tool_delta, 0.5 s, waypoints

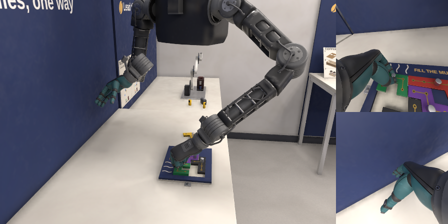R -268 352 1101, -40 67 -63, -69 24 69, 96, tips 15 -12 123, 21 106 124, 4 106 125, -13 107 122. L 36 554 930, -12 92 38, 94 -2 34, 3, tips 15 -32 124, 16 -57 126, 6 -45 64, -10 -42 57. Base. Camera 589, 0 34 94, 100 1 0

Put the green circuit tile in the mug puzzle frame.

R500500500 L499499502500500500497t502492498i501506498m500500500r500501501 B500500500
